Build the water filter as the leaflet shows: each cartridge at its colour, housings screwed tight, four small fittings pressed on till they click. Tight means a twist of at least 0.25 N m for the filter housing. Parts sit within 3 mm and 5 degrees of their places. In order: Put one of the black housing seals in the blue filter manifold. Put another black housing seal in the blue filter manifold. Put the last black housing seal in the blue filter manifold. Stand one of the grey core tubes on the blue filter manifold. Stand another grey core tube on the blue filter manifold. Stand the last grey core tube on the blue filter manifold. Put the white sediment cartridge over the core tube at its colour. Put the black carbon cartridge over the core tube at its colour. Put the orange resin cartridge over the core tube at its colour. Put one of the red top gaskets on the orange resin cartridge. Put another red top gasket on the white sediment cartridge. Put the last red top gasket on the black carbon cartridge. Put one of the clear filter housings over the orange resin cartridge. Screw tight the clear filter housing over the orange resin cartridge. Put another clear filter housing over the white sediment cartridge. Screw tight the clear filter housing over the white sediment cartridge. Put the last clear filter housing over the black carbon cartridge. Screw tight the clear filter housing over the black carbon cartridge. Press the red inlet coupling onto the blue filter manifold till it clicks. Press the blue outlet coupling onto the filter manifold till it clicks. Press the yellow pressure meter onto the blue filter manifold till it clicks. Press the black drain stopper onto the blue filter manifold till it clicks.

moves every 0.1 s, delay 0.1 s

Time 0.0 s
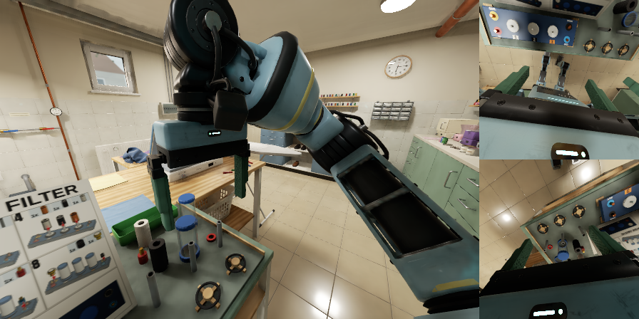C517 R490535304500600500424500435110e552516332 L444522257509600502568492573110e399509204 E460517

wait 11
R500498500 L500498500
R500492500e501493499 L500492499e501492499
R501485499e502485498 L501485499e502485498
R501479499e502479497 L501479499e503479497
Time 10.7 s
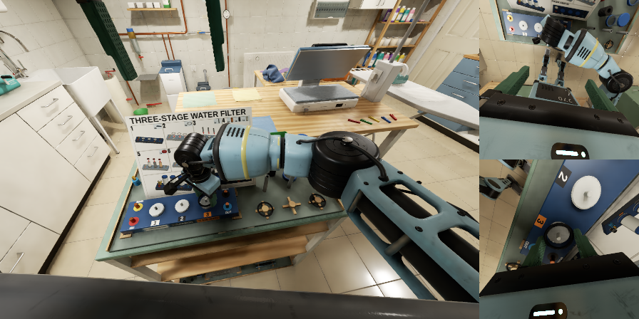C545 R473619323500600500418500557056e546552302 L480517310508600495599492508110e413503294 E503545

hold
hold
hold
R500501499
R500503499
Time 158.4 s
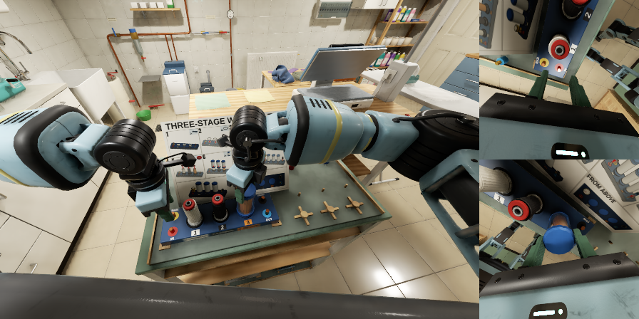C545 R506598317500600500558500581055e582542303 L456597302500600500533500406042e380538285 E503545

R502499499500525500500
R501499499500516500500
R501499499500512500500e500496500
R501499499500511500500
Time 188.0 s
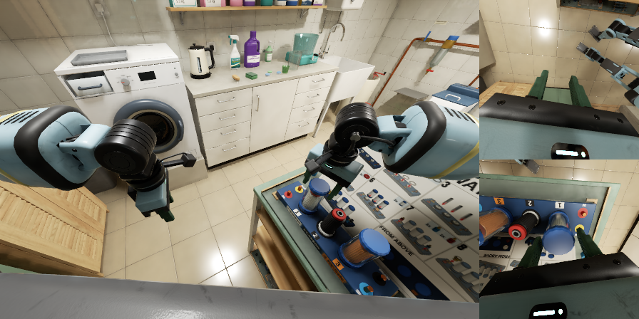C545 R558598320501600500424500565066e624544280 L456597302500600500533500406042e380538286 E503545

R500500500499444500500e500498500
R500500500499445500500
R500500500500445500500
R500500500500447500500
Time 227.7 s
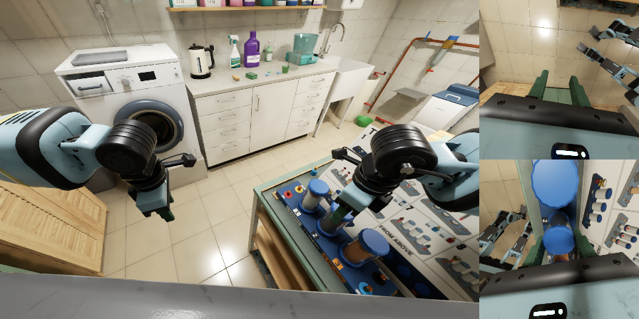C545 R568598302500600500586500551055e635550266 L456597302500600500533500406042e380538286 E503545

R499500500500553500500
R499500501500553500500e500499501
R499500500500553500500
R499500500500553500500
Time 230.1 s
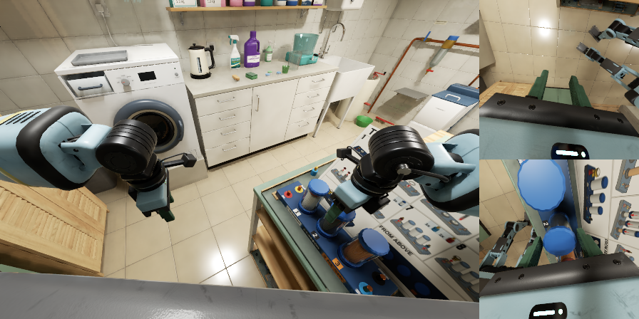C545 R567599302501600500581499559067e635550266 L456597302500600500533500406042e380538286 E503545

R500500500500445500500
R500500500499446500500
R500500500499446500500e501498500
R500499500500446500500
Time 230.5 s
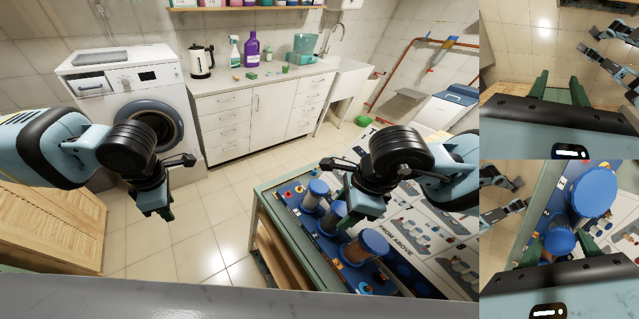C545 R567599302501600500523500597067e635550266 L456597302500600500533500406042e380538286 E503545

R500499500500446500500
R500500500500445500500
R500501500500445500500
R500500500500446500500e500497500
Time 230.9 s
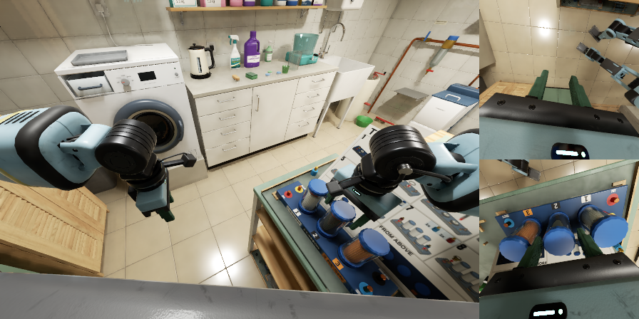C545 R567599302501600501445500584067e635550266 L456597302500600500533500406042e380538286 E503545

R500500500499446500500
R500500501499446500500
R500500501500445500500
R500500500500445500500
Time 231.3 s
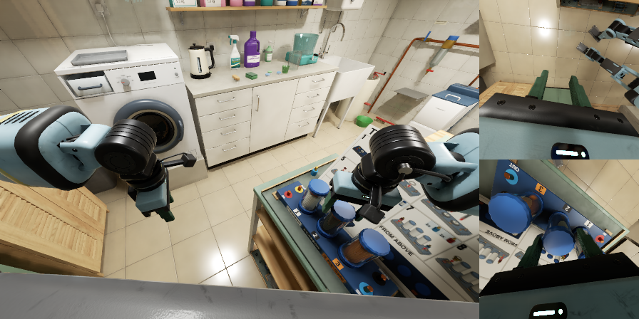C545 R567599302500600500400500508067e635550266 L456597302500600500533500406042e380538286 E503545

R500499499500446500500e500497500
R500500500500448500500
R500500500500456500500
R500501500500468500500
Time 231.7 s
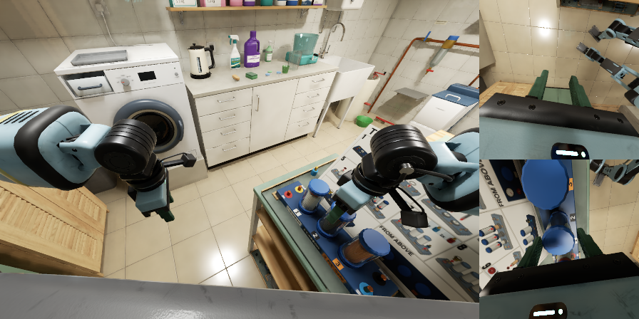C545 R568599302500600500417500444067e635549266 L456597302500600500533500406042e380538286 E503545

R500500500500483500500
R500500500500494500500
hold
hold
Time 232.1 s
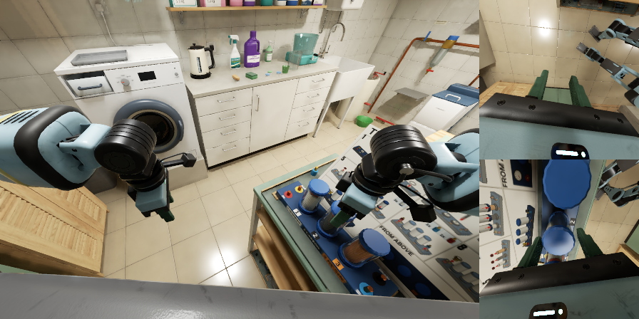C545 R568599302500600500432500427067e635549266 L456597302500600500533500406042e380538286 E503545

R501500500500507500479
R501500500500516500500
R500500500500531500500
R500500500500544500500e500497500
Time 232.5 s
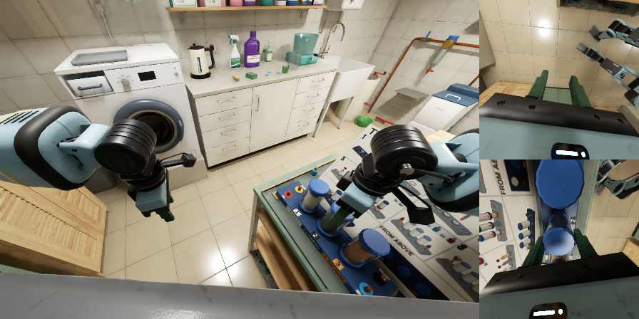C545 R568599302500600500421500439055e636550265 L456597302500600500533500406042e380538286 E503545

R500500500500550500500
R500500500500552500500
R500499500500552500500
R500499500500551500500
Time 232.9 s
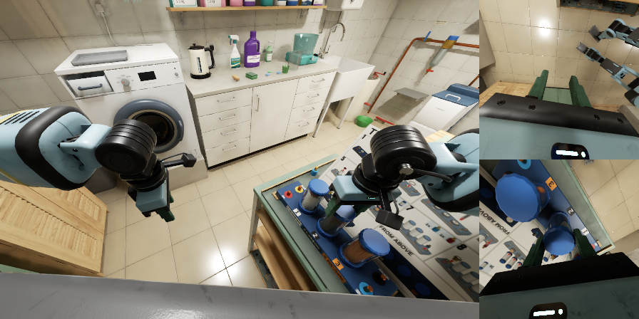C545 R568599302500600500400500509055e636549266 L456597302500600500533500406042e380538286 E503545

R500499500500551500500e499498501
R500499500500551500500
R500499500500552500500
R500499500500552500500
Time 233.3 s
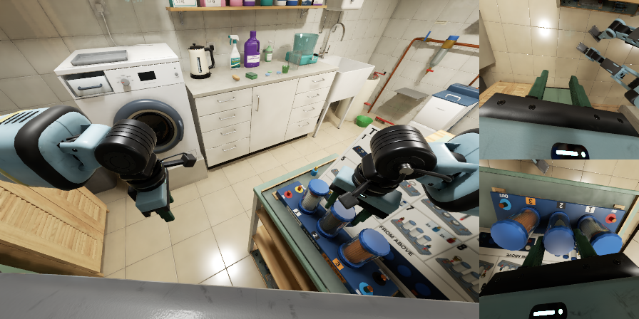C545 R568599302500600500434500575055e636549266 L456597302500600500533500406042e380538286 E503545

R500499500500551500500e500498500
R500499500500551500500
R500499500500552500500
R500499500500552500500
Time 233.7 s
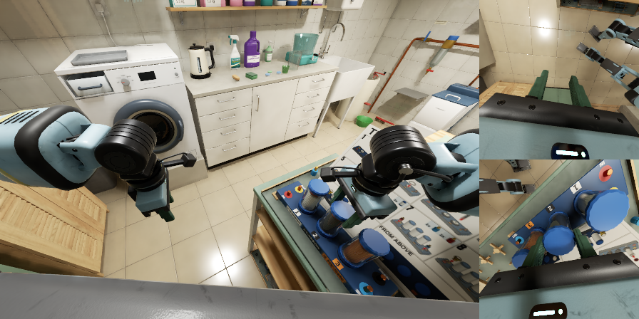C545 R568599302500600500514500599055e636550265 L456597302500600500533500406042e380538286 E503545

R500499500500551500500
R500499500500551500500e500497500
R500499500500551500500
R500499500500549500500
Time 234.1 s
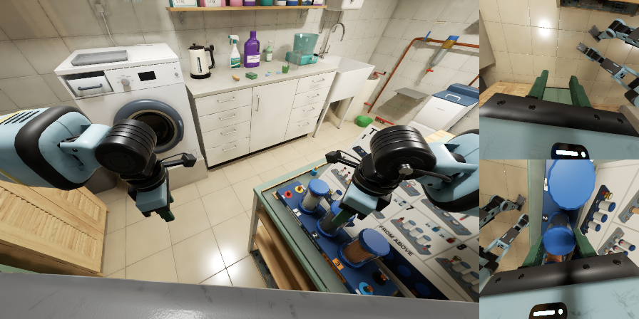C545 R568599302500600500572500570055e635550266 L456597302500600500533500406042e380538286 E503545

R500499500500538500500
R500499500500526500500
R500499500500517500500
R500499500500512500500
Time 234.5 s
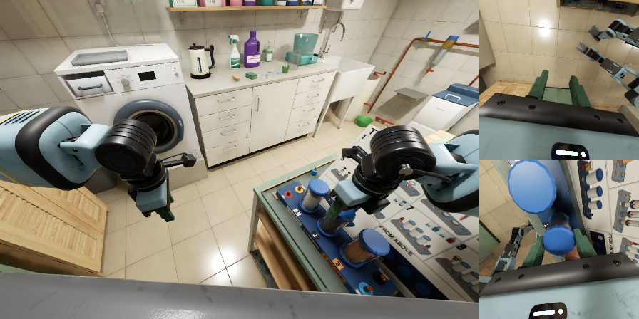C545 R568599302500600500597500526055e636550265 L456597302500600500533500406042e380538286 E503545

R499499501500510500500
R499499501500510500500
R499499501500511500500
R499499501500511500500
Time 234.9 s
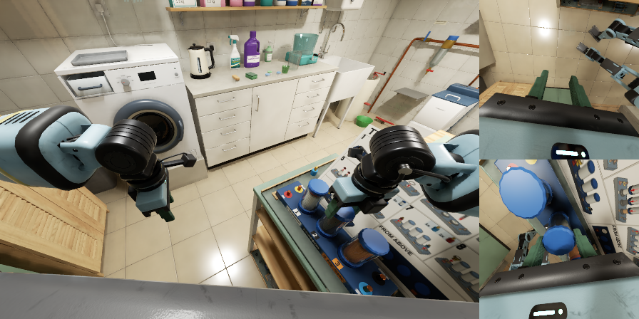C545 R567599302500600500599500510055e635550266 L456597302500600500533500406042e380538286 E503545

R499499501500510500500
R499499501500510500500
R499499501500510500500e500496501
R499499501500511500500
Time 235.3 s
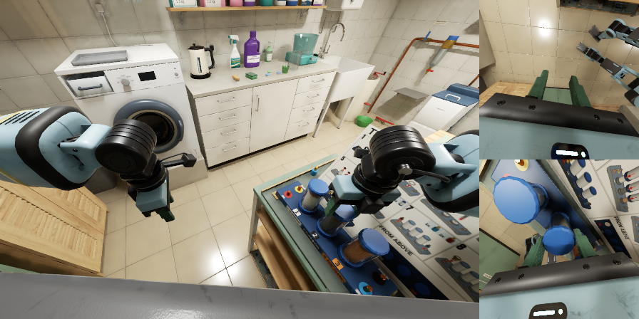C545 R567599302500600500600500495055e635551266 L456597302500600500533500406042e380538286 E503545

R499499501500511500500
R499499501500510500500
R499499501500510500500
R499499501500511500500
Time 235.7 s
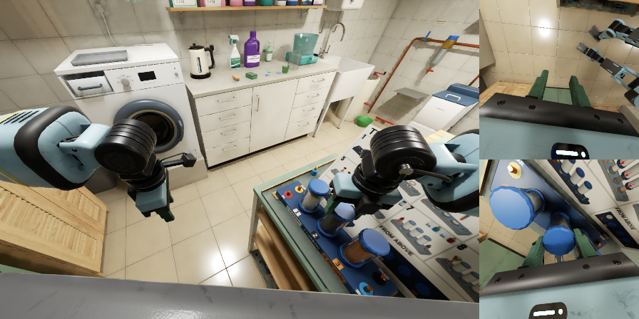C545 R568599302500600500598500480055e635550266 L456597302500600500533500406042e380538286 E503545

R499499501500509500500
R500500500500499500500
hold
hold
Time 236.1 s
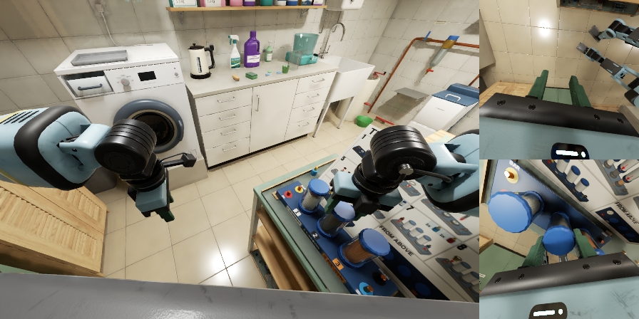C545 R568599302500600500597500474055e636550265 L456597302500600500533500406042e380538286 E503545

hold
hold
R500500500500498500514
R500500500500498500511
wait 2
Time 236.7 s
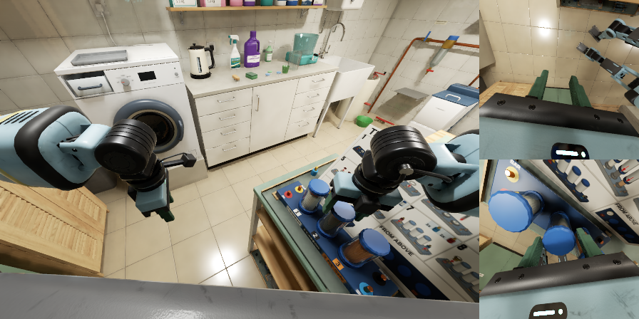C545 R568599302500600500597500475067e636550265 L456597302500600500533500406042e380538286 E503545

R500499500
R500490500
R501480499
R507479495
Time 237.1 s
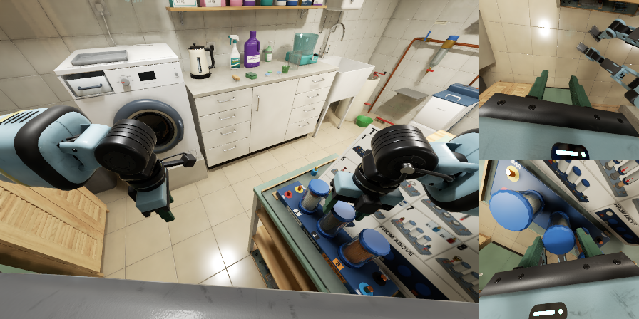C545 R568598302500600500597500476066e636549265 L456597302500600500533500406042e380538286 E503545

R515483490500500500475
R527485482
R537485474
R542486471
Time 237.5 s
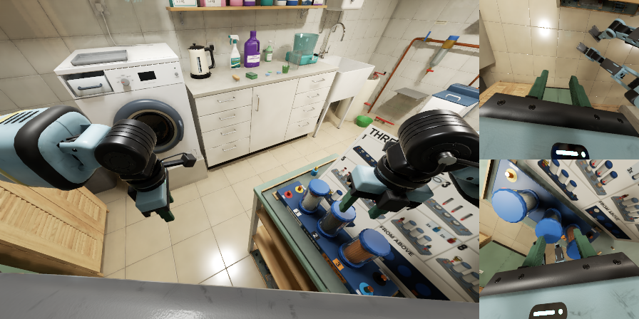C545 R576589296500600500597500476042e642545252 L456597302500600500533500406042e380538285 E503545

R543487470
R544487471
R544486471
R544487471
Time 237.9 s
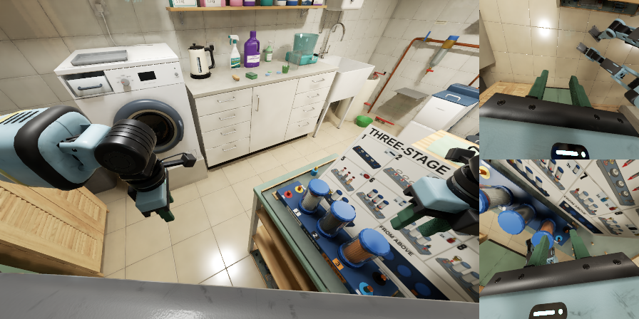C545 R593584285500600500597500476041e648543232 L456597302500600500533500406042e380538286 E503545

R543488470
R540489466e492502443
R536491461
R531498456e480497437
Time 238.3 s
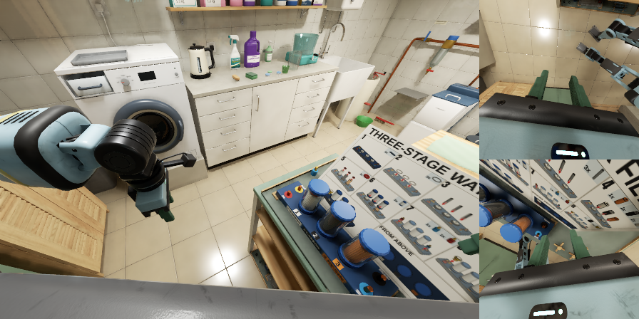C545 R611578272500600500597500476041e647542206 L456597302500600500533500406042e380538285 E503545

R527506455e473487433
R525517459502501499500e466488436
R525527465505502498500e463499442
R525536472508503497500e462509450
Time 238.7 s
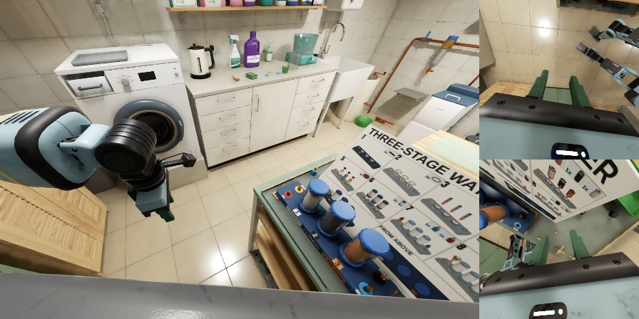C545 R624581254500600501597501475041e636539178 L456597302500600500533500406042e380538286 E503545

R525541478510503497500e463514458
R524545482510503497500e466517467
R524546486510503496500e472519476
R521542497506502497500e490517492
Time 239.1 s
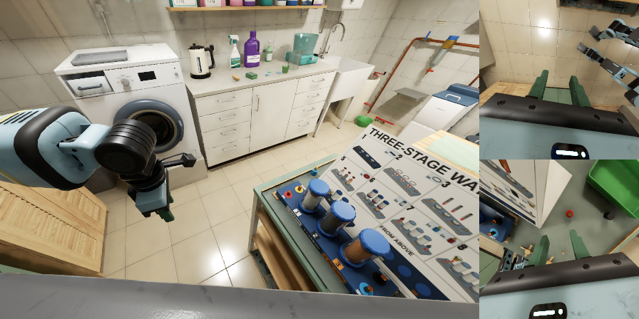C545 R634598243504599514596501471041e621544159 L456597302500600500533500406042e380538286 E503545

R518535509e509512508
R514527516e517508514
R509518516
R503510510
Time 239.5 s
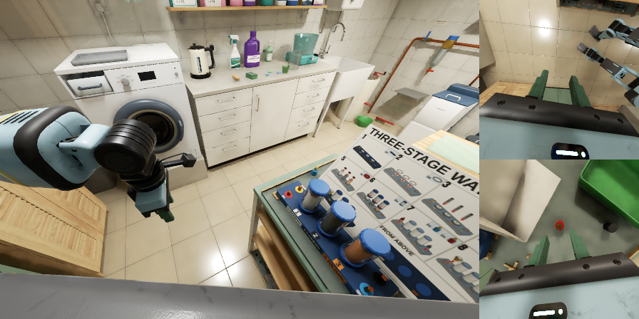C545 R642613245506598519595500470041e621550160 L456597302500600500533500406042e380538285 E503545

R500505503
hold
R500500500
hold
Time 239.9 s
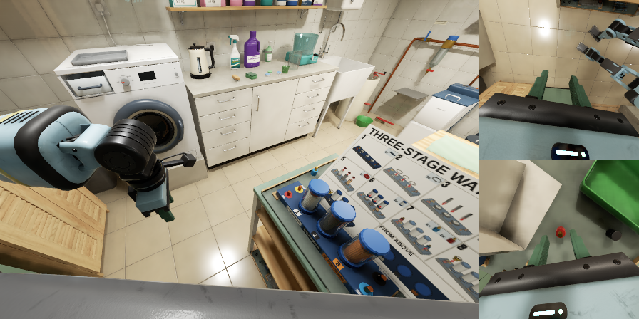C545 R643617248506598519595500470041e624551162 L456597302500600500533500406042e380538286 E503545

hold
R500509500
R500519501500501500500
R501526500e502508503
R501527499
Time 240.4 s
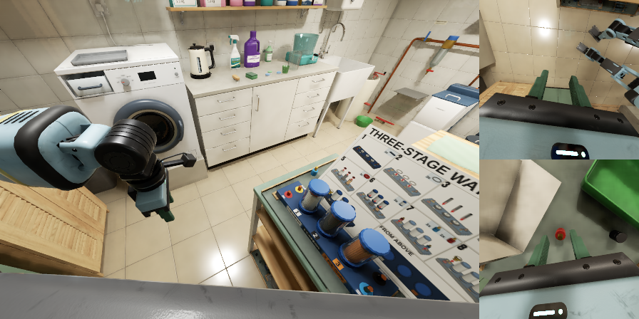C545 R643622248507598519595500469041e625551163 L456597302500600500533500406042e380538286 E503545

R500521500
R500513500501500500473e503497502
R500507500
R500503500
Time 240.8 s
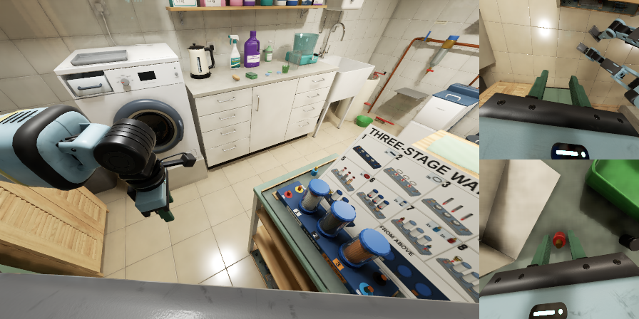C545 R643630248506598520595500469026e626553165 L456597302500600500533500406042e380538286 E503545

R500502500
hold
hold
R499490500499502500500
R497476499500504500500
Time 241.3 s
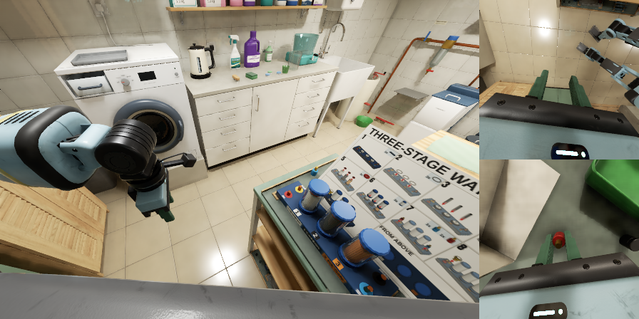C545 R643630248507598520595500468022e626552165 L456597302500600500533500406042e380538286 E503545

R495460498500507500500e492492491
R492450497500509500500e490492490
R491445497500510500500e492490492
R490445498500510500500e495490495
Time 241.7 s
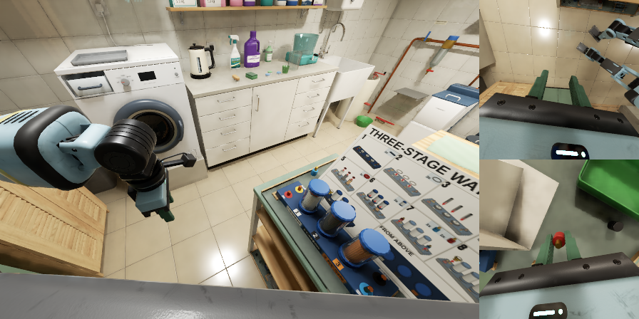C545 R640609247510598519590500456022e622548160 L456597302500600500533500406042e380538286 E503545

R488446503500510501500e503490503
R486448511499510501500e514490514
R484453522499510500500e525489526
R481459531500510500500e532488537
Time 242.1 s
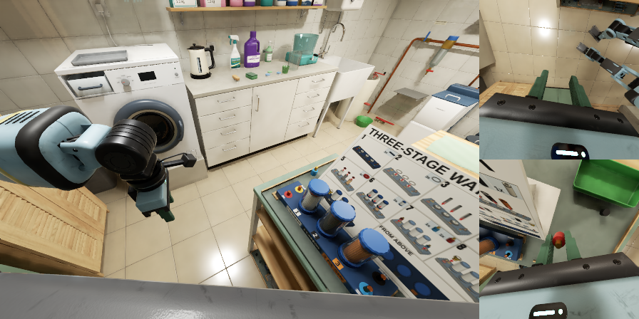C545 R636589250512598517583500445022e624545162 L456597302500600500533500406042e380538286 E503545

R480467538500510501500e537489548
R480474542500510501500e537491558
R477481545500510500500e535495565
R471485545500510500500
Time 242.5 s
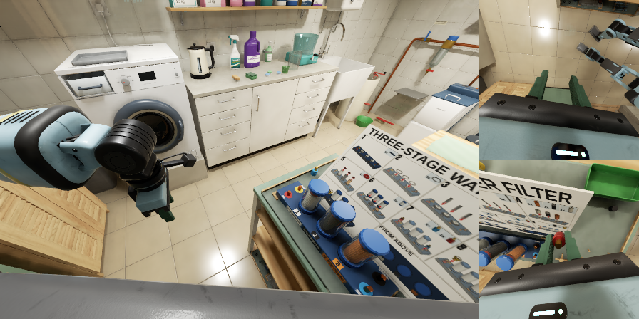C545 R625575268514598515573500432022e642540189 L456597302500600500533500406042e380538286 E503545

R465488541500510500500
R460493536500510500500
R455499531500510500500
R451505527500510500500
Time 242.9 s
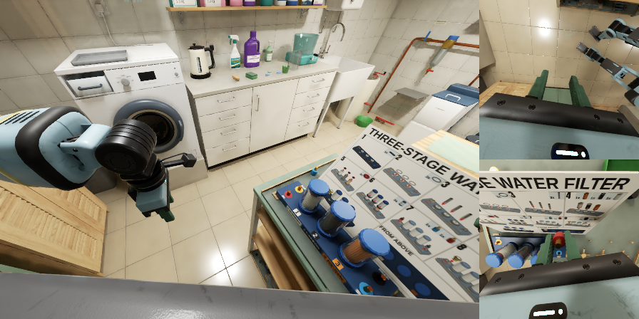C545 R611571282516598513563500423022e648540214 L456597302500600500533500406042e380538286 E503545

R449509522500509500500
R449510519500509500500e486507570
R450511518500510501500e480499564
R450512519501510501500e476491559
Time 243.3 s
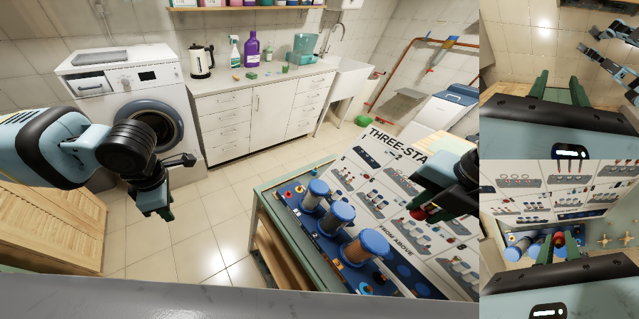C545 R589575292518598510552499415022e645544246 L456597302500600500533500406042e380538286 E503545

R450514519501509501500e472486554
R450514519500509500500e468480551
R450515520500510500500e464475547
R450517521500510501500e460476543
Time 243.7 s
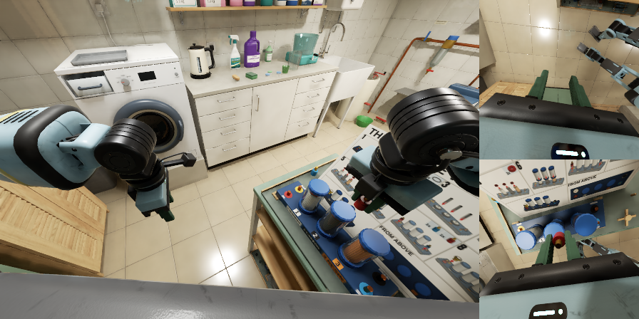C545 R568581300520598508539499408022e632538270 L456597302500600500533500406042e380538286 E503545

R451520521501509501500e458488540
R454524521501508501500e457503537
R461532524500508501500e462514531
R471537528500508501500
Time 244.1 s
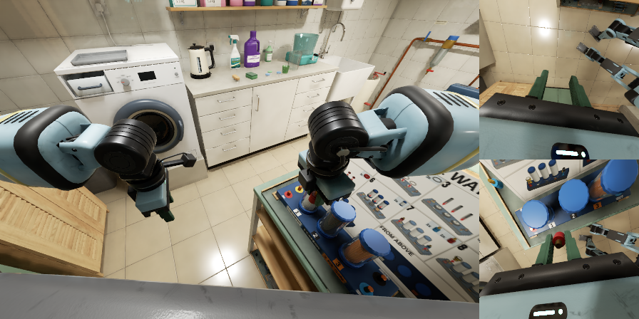C545 R547590308521598506527500404022e614533288 L456597302500600500533500406042e380538286 E503545

R485539534500508501500
R498537539501509501500
R507534539501509501500
R511529536500508501500
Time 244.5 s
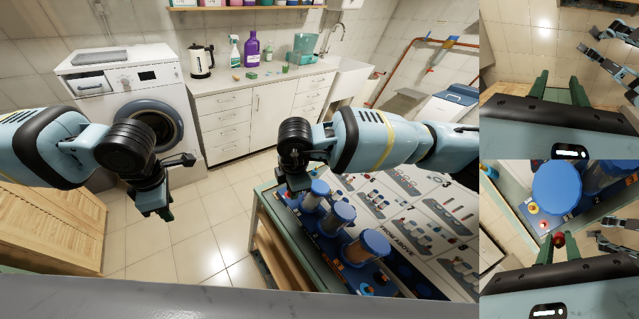C545 R542606323521598503514500401022e603541295 L456597302500600500533500406042e380538285 E503545

R511522526500505501500
R508516516501502500500
R505510507
hold
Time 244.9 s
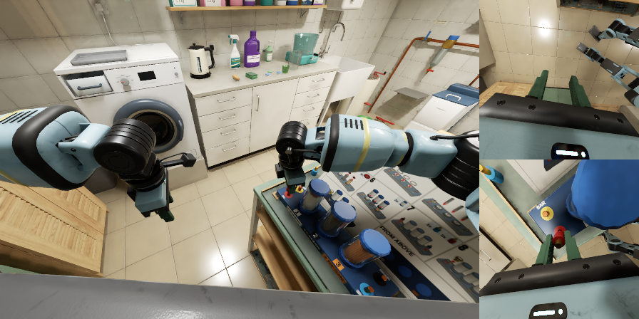C545 R545615333521598502508500400022e601547296 L456597302500600500533500406042e380538285 E503545

hold
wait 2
R501501500
R502503499
R502504499
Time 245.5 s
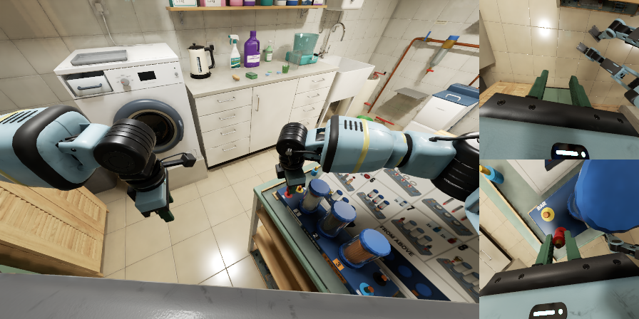C545 R546616333521598502508500400022e601547296 L456597302500600500533500406042e380538285 E503545

R501505499
R501506500
R501506500
R501507500
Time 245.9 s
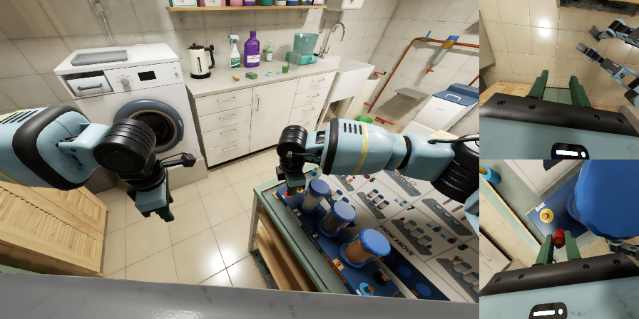C545 R546617333521598502508500400022e602549296 L456597302500600500533500406042e380538286 E503545

R501509501
R501510501
R501507501
R502507500
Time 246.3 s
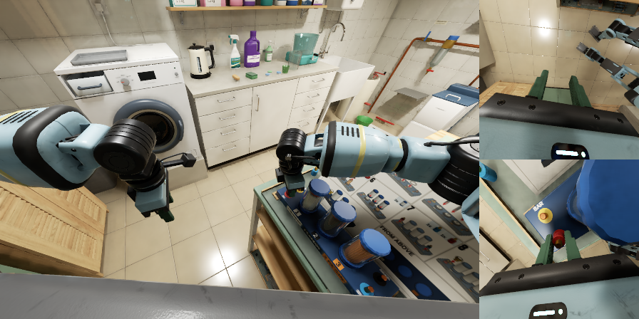C545 R546620332521598502508500400022e601550296 L456597302500600500533500406042e380538285 E503545

R502507500
R501508500
R501510500
hold
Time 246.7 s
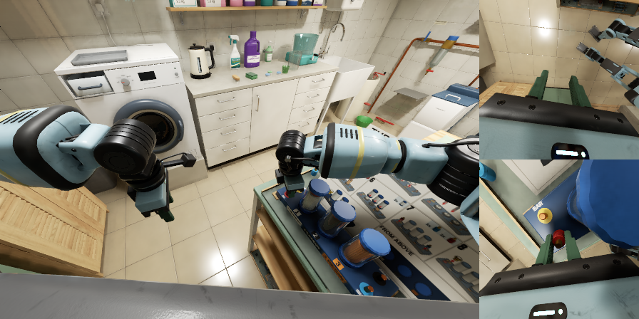C545 R546621333521598502508501400022e601551296 L456597302500600500533500406042e380538286 E503545

R501507499
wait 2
R501504500
R501502500
R501501500
R501500500
R501499500
hold
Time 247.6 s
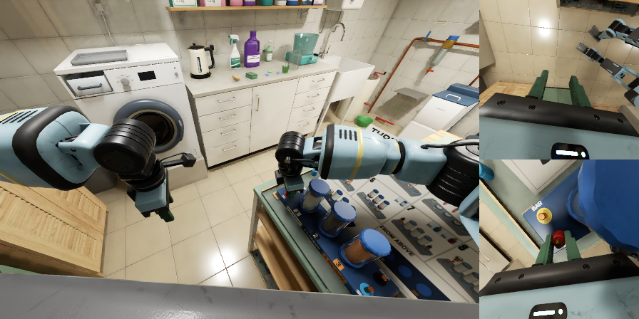C545 R546622332521598502508500400022e601551296 L456597301500600500533500406042e380538285 E503545

hold
R501499500500500500514
R501499500500500500512
hold
hold
